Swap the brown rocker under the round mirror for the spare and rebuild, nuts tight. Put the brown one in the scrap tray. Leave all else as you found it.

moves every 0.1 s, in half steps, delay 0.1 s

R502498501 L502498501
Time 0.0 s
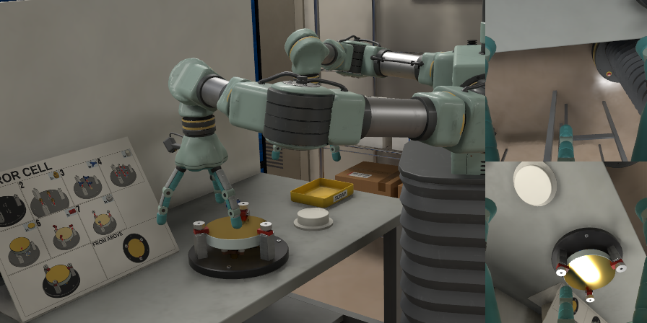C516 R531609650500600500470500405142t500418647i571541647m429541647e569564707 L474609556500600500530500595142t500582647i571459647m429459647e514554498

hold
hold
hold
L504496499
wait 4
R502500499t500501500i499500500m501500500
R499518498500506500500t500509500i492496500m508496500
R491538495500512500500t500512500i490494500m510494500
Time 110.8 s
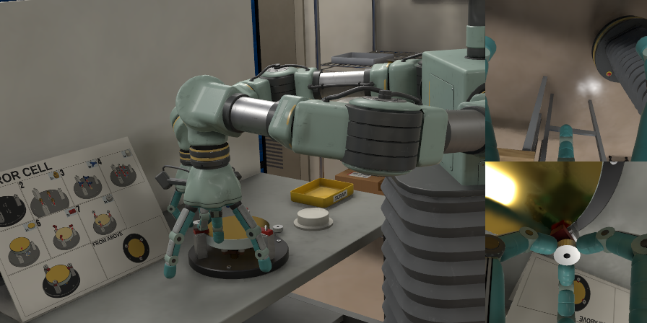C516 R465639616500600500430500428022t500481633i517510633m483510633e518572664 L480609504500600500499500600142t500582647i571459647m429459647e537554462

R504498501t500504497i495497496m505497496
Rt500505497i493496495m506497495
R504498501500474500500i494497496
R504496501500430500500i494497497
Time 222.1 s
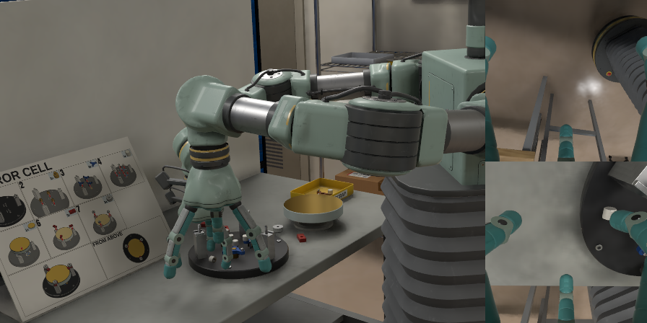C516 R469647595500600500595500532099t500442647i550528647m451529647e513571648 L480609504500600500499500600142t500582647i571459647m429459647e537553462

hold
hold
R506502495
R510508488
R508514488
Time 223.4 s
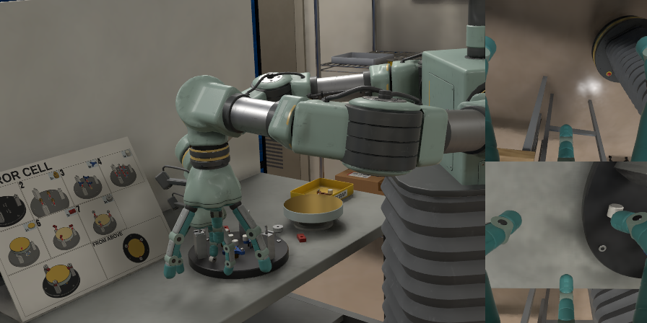C516 R470650593500600500595500532100t500442647i551530647m451529647e513574646 L480609504500600500499500600142t500582647i571459647m429459647e537553462

R507502498
R509502498
R509502497
R511502497i497500500
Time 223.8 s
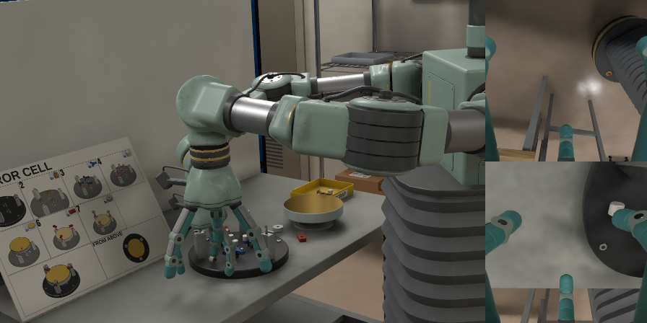C516 R470651592500600501595500532101t500442647i553529646m451529647e513574646 L480609504500600500499500600142t500582647i571459647m429459647e537553462

R511500497i496500500
R512502495
R512502495i496500501
R510502495
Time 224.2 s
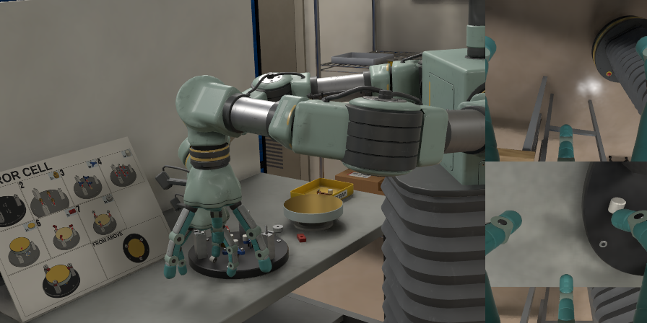C516 R472651591500600501595500532099t500442647i550529646m451529647e513574646 L480609504500600500499500600142t500582647i571459647m429459647e537554462

R509500497
R507492498i501500500
R506486500
R504478501
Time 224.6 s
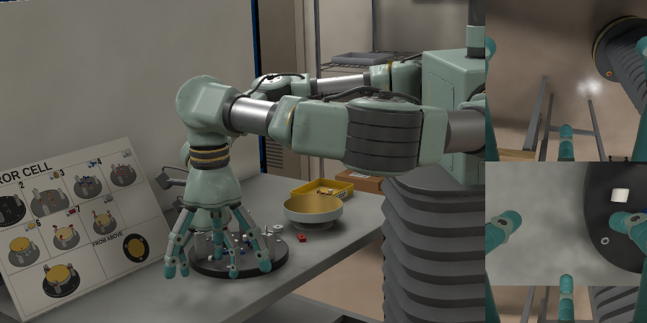C516 R473651590500600500595500532098t500442647i549529647m451529647e513574646 L480609504500600500499500600142t500582647i571459647m429459647e537553462

R504472501t500504500i497498500m503498500
R503466503t500512500i490494500m509494500
R503460509m510494500
R503464524500494500500t500509500i490494500m510494500
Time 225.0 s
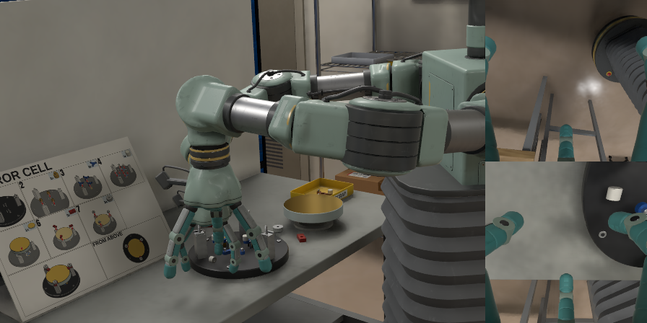C516 R473646590500600500595500532082t500451647i542525647m457525647e513571647 L480609504500600500499500600142t500582647i571459647m429459647e537553462

R505474541500488500500t500507500i490494500m510494500
R508484552500478500500t500511500i490494500m510494500
R508490557500470500500t500512500i489494500m511494500
R510494557500466500500t500513500i489493500m511494500
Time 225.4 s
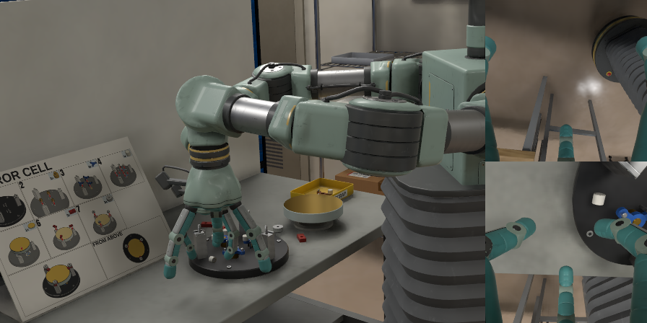C516 R473643596500600500592500539060t500461647i533519647m467519647e514568653 L480609504500600500499500600142t500582647i571459647m429459647e537553462

R513500556500466500500t500513500i489493500m511494500
R510510545500476500500t500513500i490494500m511494500
R507518531500486500500t500504498i495497498m505497498
R503516518t500503499i497498499m503498499
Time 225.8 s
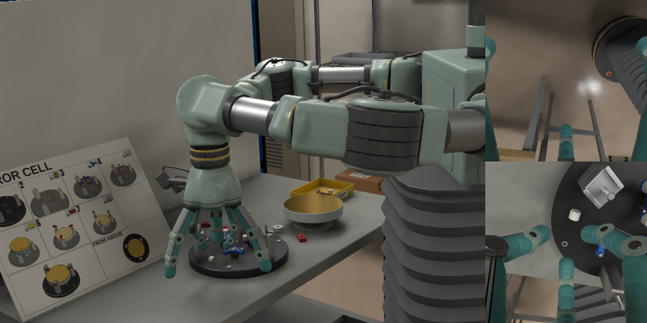C516 R474644604499600500584500554031t500477647i520512647m480512647e516567660 L480609504500600500499500600142t500582647i571459647m429459647e537553462

Rt500503499i496498499m504498499
Rt500506499i494497498m506496498
Rt500501501i499500501m501499501
Rt500501500i498499500m502499500
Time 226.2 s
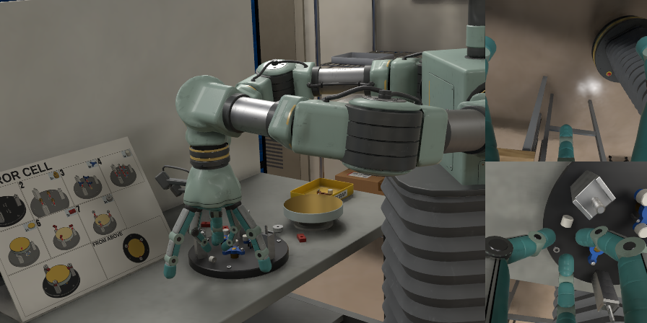C516 R474646606500600500583500555020t500481645i515509645m484509645e516568660 L480609504500600500499500600142t500582647i571459647m429459647e537554462

Rt500502499i497498499m503498499
R501496496t500491500i509505500m491505500
R500492485t500481501i518510501m482510501
R498490472t500477501i522513501m478513501
R498490466
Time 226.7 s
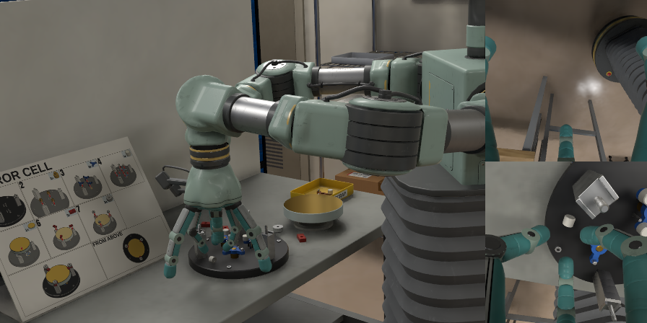C516 R474645604500600500584500555053t500464647i529517647m471517647e516568659 L480609504500600500499500600142t500582647i571459647m429459647e537553462

R496496463
R498504466m497502500
R498512472
R499522481
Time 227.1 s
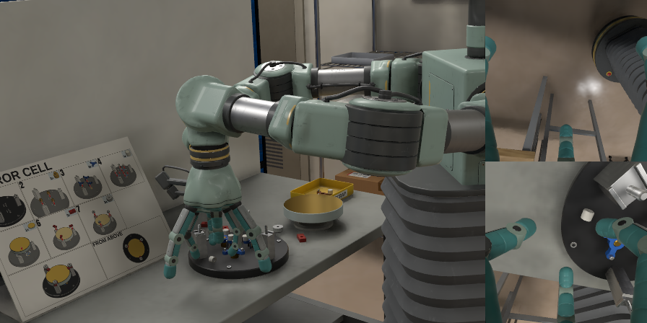C516 R473646598500600500584500555070t500457646i537522646m463521646e514569653 L480609504500600500499500600142t500582647i571459647m429459647e537553462

R501522490
R503518497
hold
hold
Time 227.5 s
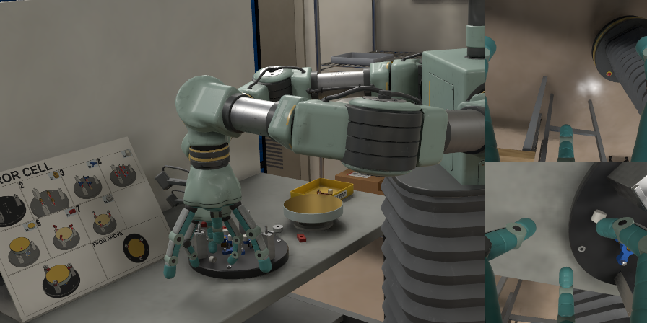C516 R473649596500600500584500555070t500457646i537522646m463522646e514571652 L480609504500600500499500600142t500582647i571459647m429459647e537553462

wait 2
R504502501
R504506501
R502510499
R502510501
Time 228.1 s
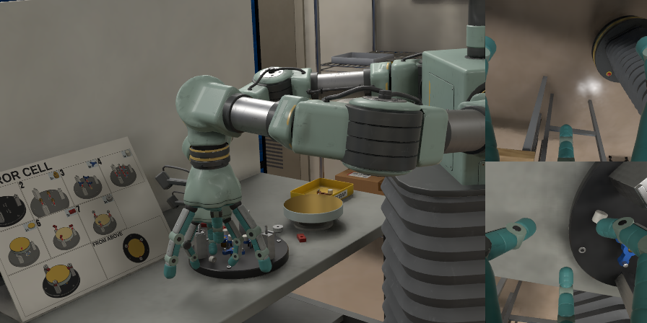C516 R473650596500600500584500555070t500457646i537522646m463522646e514572651 L480609504500600500499500600142t500582647i571459647m429459647e537553462

R502506501
hold
R502502499i500499501
R503502497
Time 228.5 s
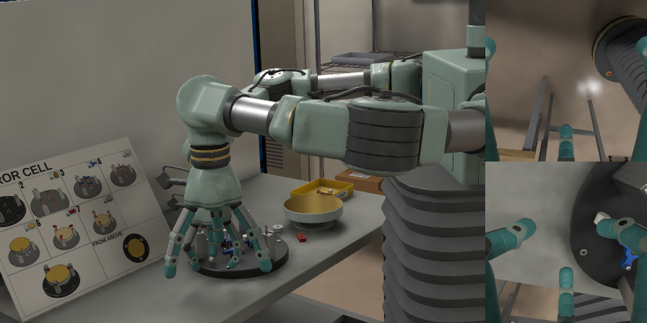C516 R473651596499600500584500555070t500457646i537522646m463522646e514572651 L480609504500600500499500600142t500582647i571459647m429459647e537553462

R506500495i500499501
R507500496
hold
R507500498
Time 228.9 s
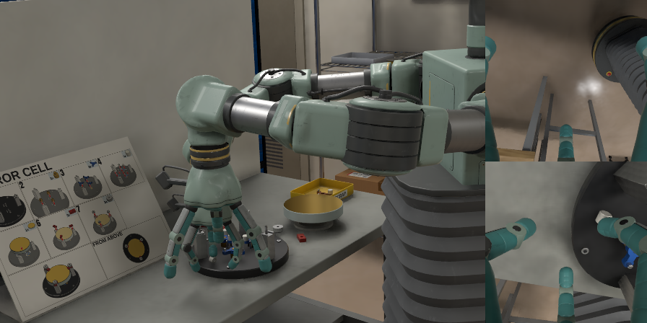C516 R473650595499600501584500555070t500457646i538522646m463522646e514572650 L480609504500600500499500600142t500582647i571459647m429459647e537554462

R509502498
R509502498i500500501
R509500498
R509500497i501501501
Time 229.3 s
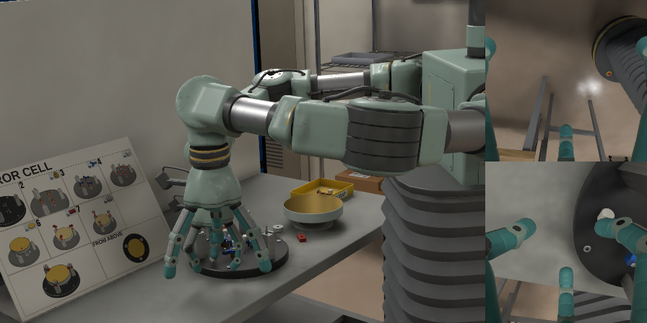C516 R474651594500600500584500555069t500457646i537521647m463522646e514572650 L480609504500600500499500600142t500582647i571459647m429459647e537554462

Ri500501500
R507498496
R507498496i500500499
hold
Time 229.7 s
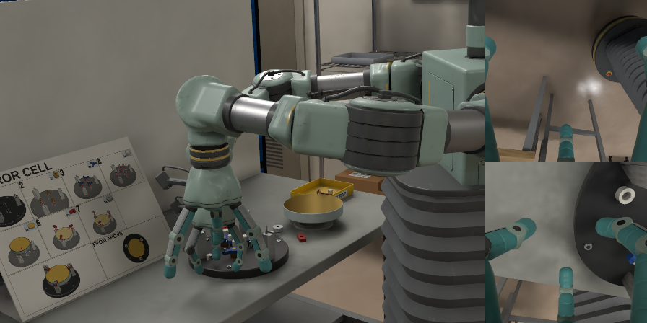C516 R475651594500600500584500555070t500457646i537522647m463522646e514572650 L480609504500600500499500600142t500582647i571459647m429459647e537553462

R507494498
R504488499
R504478501
R504472501t500504500i496498500m503498500
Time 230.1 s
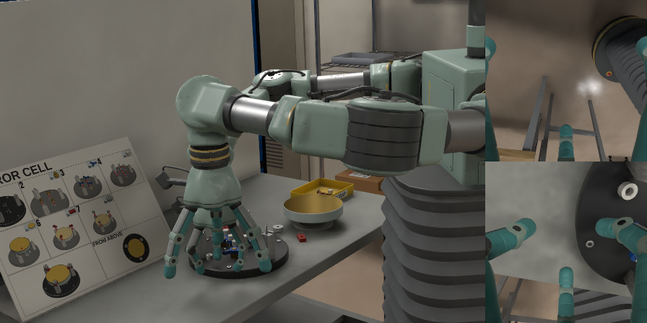C516 R476651593500600500584500555069t500457646i537521646m463522646e514572650 L480609504500600500499500600142t500582647i571459647m429459647e537553462

R503466505t500512500i490494500m510494500
R503466509t500512500i490494500m510494500
R500472521t500512500i490494500m510494500
R500480529t500512500i490494500m510494500
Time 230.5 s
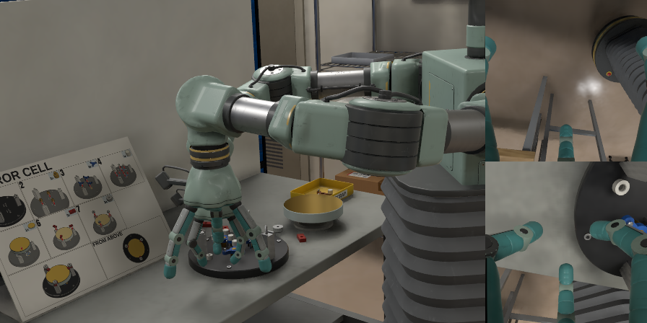C516 R476645594499600500584500555046t500469647i527516647m472516647e514569651 L480609504500600500499500600142t500582647i571459647m429459647e537553462

R497490537t500511500i490494500m510494500
R496496541t500503499i496498499m504498499
R496500543t500502500i498499500m502499500
R494502540t500502499i498499499m502499499
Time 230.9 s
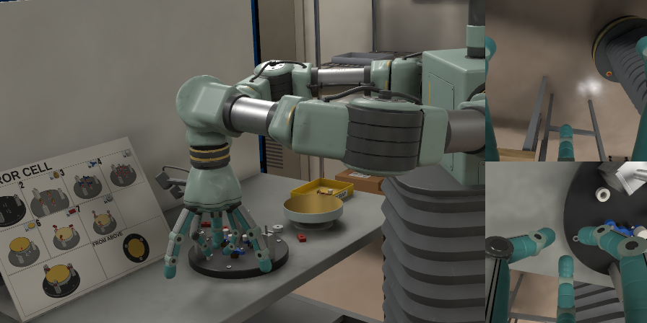C516 R475644599500600500584500555029t500478646i520511646m480511646e515568656 L480609504500600500499500600142t500582647i571459647m429459647e537553462

R498506535t500505499i494497498m506497498
R498508527t500500501i499500500m501500500
R501508517t500502500i496498499m504498499
Rt500499501i501500501m499500501
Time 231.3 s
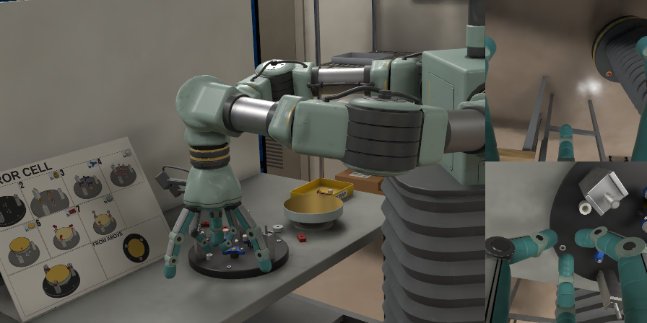C516 R474646605500600500584500555023t500480646i517510646m483510646e516568659 L480609504500600500499500600142t500582647i571459647m429459647e537553462

R503500505t500503499i498499499m502498499
Rt500499500i502501501m499500501
Ri501501501
hold
R501496504500504500500
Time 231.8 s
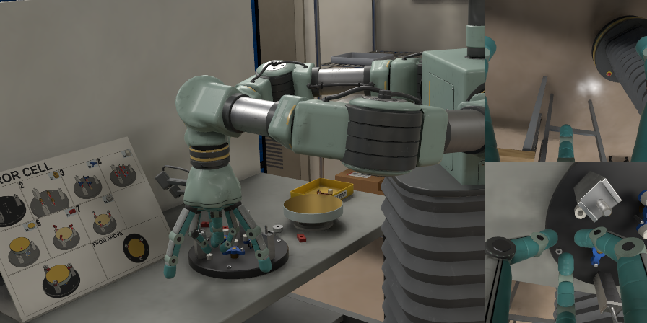C516 R474646605500600500584500555023t500480646i517510646m483510646e516568659 L480609504500600500499500600142t500582647i571459647m429459647e537553462

R497498512500514500500
R492498519500524500500
R491498524500530500500
R491498524500526500500
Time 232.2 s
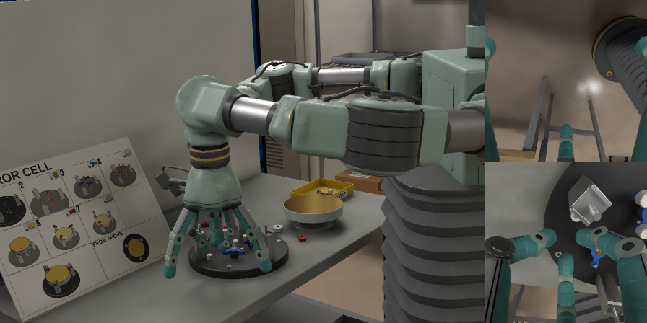C516 R473646607500600500589500546024t500480646i517510646m483510646e516569660 L480609504500600500499500600142t500582647i571459647m429459647e537553462

R488498526500520500500
R489500522
R492506519
R497512512
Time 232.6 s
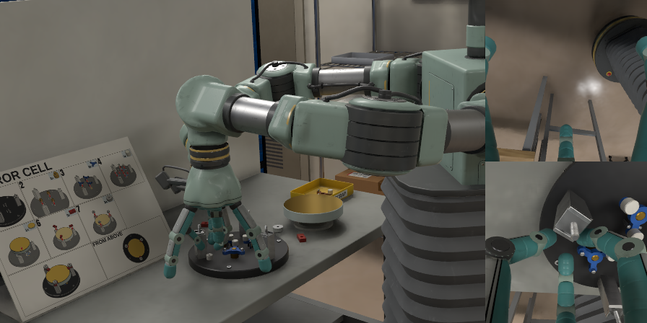C516 R471647611500600500592500538024t500480646i517510646m483510646e517569662 L480609504500600500499500600142t500582647i571459647m429459647e537553462

R500518506
R501518502
R502516501
R502510501
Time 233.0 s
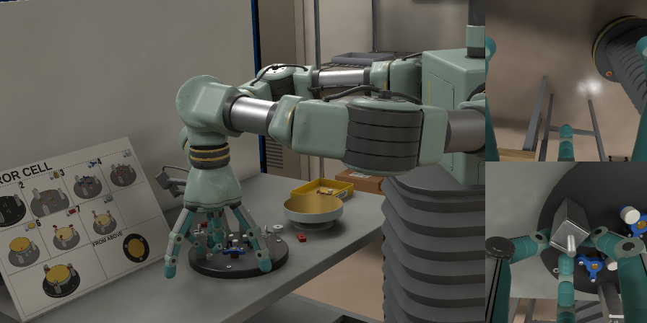C516 R470650611500600500592500538024t500480646i517510646m483510646e517571661 L480609504500600500499500600142t500582647i571459647m429459647e537553462

hold
hold
hold
R504502501
R503506503
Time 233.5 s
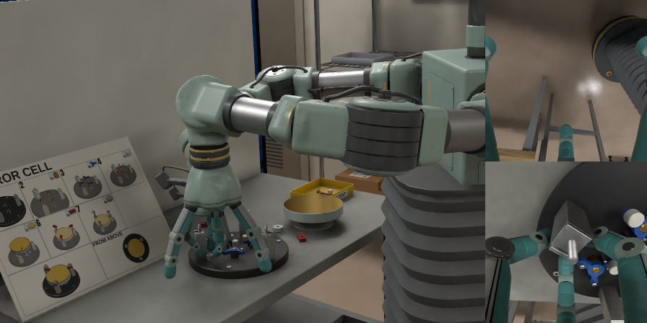C516 R470651611500600500592500538024t500480646i517510646m483510646e517572661 L480609504500600500499500600142t500582647i571459647m429459647e537553462

R502508501
R502510501
R502510501
R501508502
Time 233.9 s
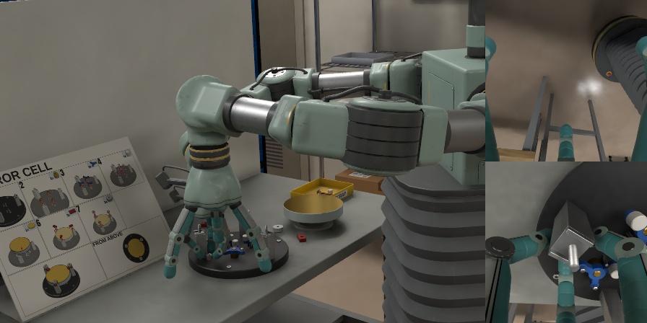C516 R470653611500600500592500538024t500480646i517510646m483510646e517573661 L480609504500600500499500600142t500582647i571459647m429459647e537553462

R501504502
hold
hold
Rt500503500i497498500m503498500
Rt500504500i496497500m504498500
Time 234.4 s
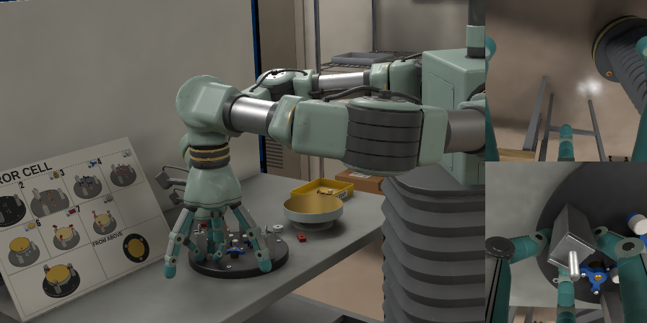C516 R470653611500600500592500538023t500480646i517510647m483509646e517574661 L480609504500600500499500600142t500582647i571459647m429459647e537553462

Rt500504500m504498500
Rt500504500i496497500m504498500
Rt500504500i496497500m504498500
Rt500504500i495497500m504498500
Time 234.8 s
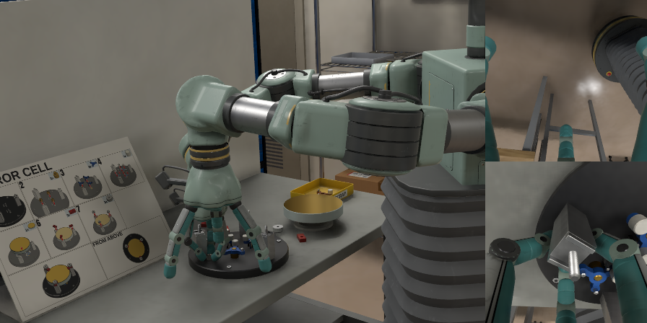C516 R470654611500600500592500538012t500486646i513507647m488507647e517574661 L480609504500600500499500600142t500582647i571459647m429459647e537553462

Rt500504500i495497499m504498500
Rt500501499i496498498m503498498
Rt500503498i493496496m506496496
hold
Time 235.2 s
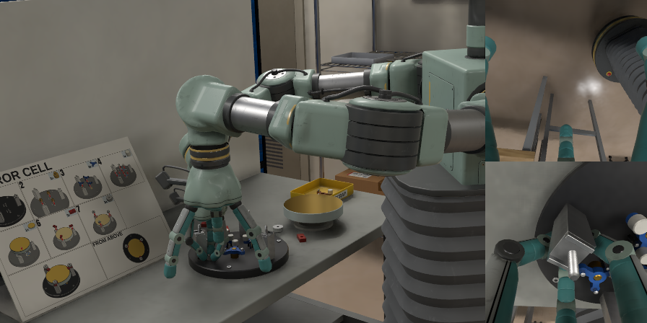C516 R470653611500600500592500538010t500487646i511507647m489506647e517574661 L480609504500600500499500600142t500582647i571459647m429459647e537553462

R504498501t500504498i494496496m505498497
Ri495496497
hold
hold
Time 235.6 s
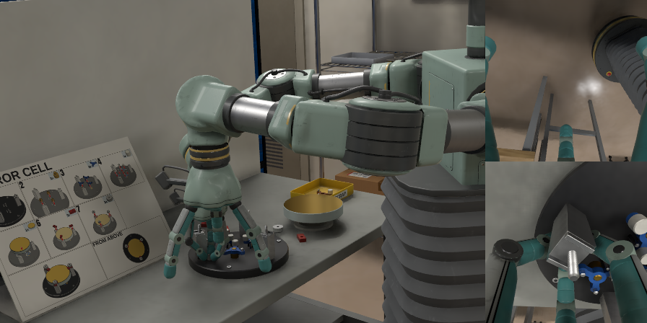C516 R470654611500600500592500538009t500487646i511507647m489506646e517574661 L480609504500600500499500600142t500582647i571459647m429459647e537553462

R503496503
R504492501
R504486499
R505480497
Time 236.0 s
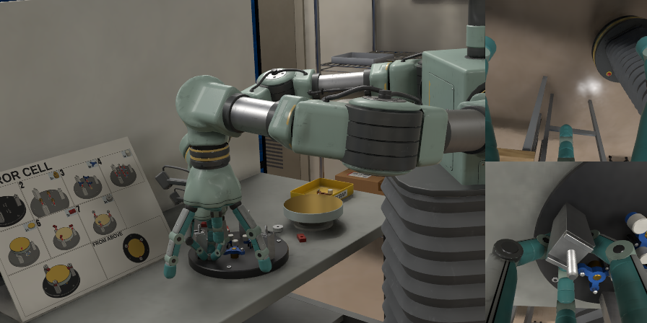C516 R470653611500600500592500538009t500487646i511506647m489506646e517573661 L480609504500600500499500600142t500582647i571459647m429459647e537553462

R510472493
R517462486
R521450479
R521440473
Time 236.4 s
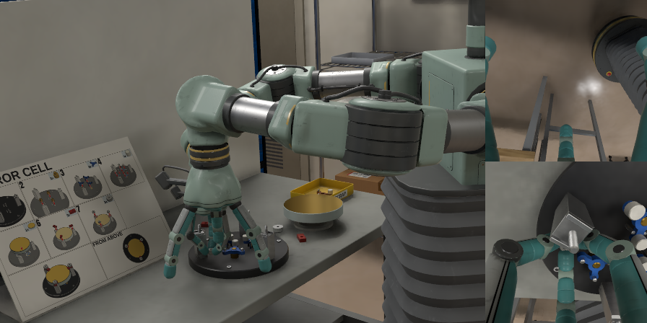C516 R472648609500600500592500538009t500487646i511506647m489506646e517570661 L480609504500600500499500600142t500582647i571459647m429459647e537553462

R518432468
R514430467
R511430464
R509434463
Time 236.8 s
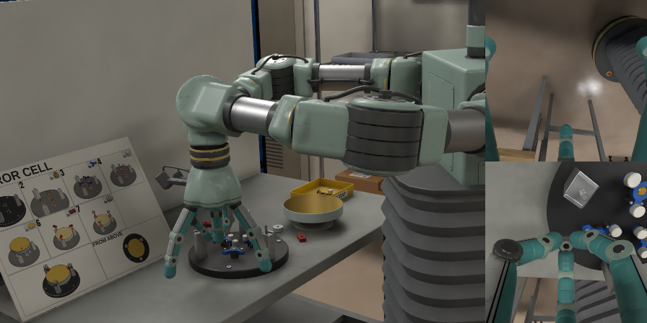C516 R474637604500600500592500538009t500487646i511506647m489506646e516563659 L480609504500600500499500600142t500582647i571459647m429459647e537553462

R506442466
R504452474
R503466484
hold
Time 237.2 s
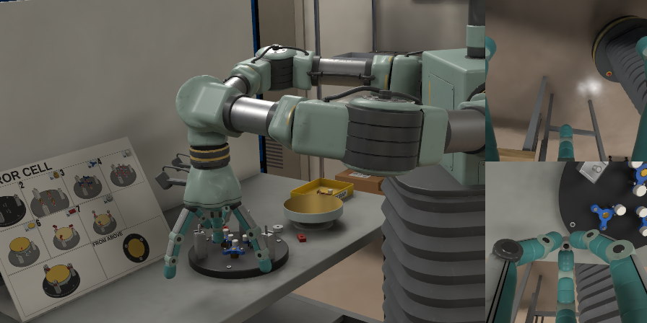C516 R474629599500600500592500538009t500487646i511506647m489506646e516558656 L480609504500600500499500600142t500582647i571459647m429459647e537553462

hold
hold
hold
R502488501492500500500 L501494511506500500500t500492500i493504500m507504500
R502478499484500499500 L500490521515498498500t500488500i489506500m511506500
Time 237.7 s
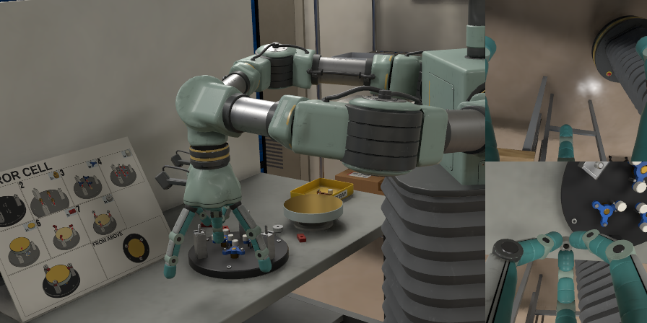C516 R474628598500600500592500538009t500487646i511506647m489506646e516558656 L480609505500600501499499600142t500580647i569460647m431460647e537554462

R503466497475500501500 L501486532523498499500t500489500i490506500m510506500
R504460495471500500500 L501484538530498498500t500491500i491505500m509505500
R502454492468500501500 L502482542532498499500t500494500i490506500m510506500
R503452488465500500500 L501480546536498498500t500495500i490506500m510506500
